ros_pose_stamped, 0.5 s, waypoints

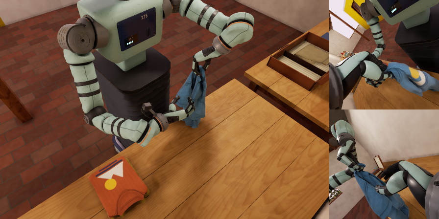R 410 -55 1118, -54 84 -5, 84 54 0, 27, tips 13 22 103, 18 60 105, 4 63 105. L 393 41 1182, 0 0 -100, 57 82 0, 0, tips 15 -29 106, 18 -42 106, 4 -40 105. Base. Camera 755 -451 1713, -47 41 -78, 66 75 0
right_pose: {position: {x: 0.4099, y: -0.0553, z: 1.1180}, orientation: {x: -0.347, y: -0.636, z: -0.329, w: 0.605}}
right_gripper: {position: 0.0273}
right_thumb: {thumb_x: 0.0134, thumb_y: 0.0216, thumb_z: 0.1034}
right_index: {index_x: 0.0177, index_y: 0.0597, index_z: 0.1049}
right_middle: {middle_x: 0.0036, middle_y: 0.0632, middle_z: 0.1048}
left_pose: {position: {x: 0.3927, y: 0.0412, z: 1.1822}, orientation: {x: 0.300, y: 0.954, z: 0.000, w: 0.000}}
left_gripper: {position: 0.0000}
left_thumb: {thumb_x: 0.0152, thumb_y: -0.0293, thumb_z: 0.1058}
left_index: {index_x: 0.0182, index_y: -0.0423, index_z: 0.1056}
left_middle: {middle_x: 0.0038, middle_y: -0.0405, middle_z: 0.1050}
base: {forward: 0.0000, left: 0.0000, turn_left: 0.000}

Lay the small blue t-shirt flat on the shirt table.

right_pose: {position: {x: 0.3981, y: -0.0245, z: 1.1227}, orientation: {x: -0.332, y: -0.639, z: -0.321, w: 0.615}}
right_gripper: {position: 0.0365}
right_thumb: {thumb_x: 0.0131, thumb_y: 0.0146, thumb_z: 0.1042}
right_index: {index_x: 0.0176, index_y: 0.0640, index_z: 0.1053}
right_middle: {middle_x: 0.0035, middle_y: 0.0639, middle_z: 0.1052}
left_pose: {position: {x: 0.3926, y: 0.0413, z: 1.1824}, orientation: {x: 0.300, y: 0.954, z: 0.000, w: 0.000}}
left_thumb: {thumb_x: 0.0177, thumb_y: -0.0665, thumb_z: 0.0861}
left_index: {index_x: 0.0144, index_y: -0.0194, index_z: 0.0926}
left_middle: {middle_x: 0.0043, middle_y: -0.0299, middle_z: 0.0985}
base: {forward: 0.0002, left: 0.0000, turn_left: 0.000}
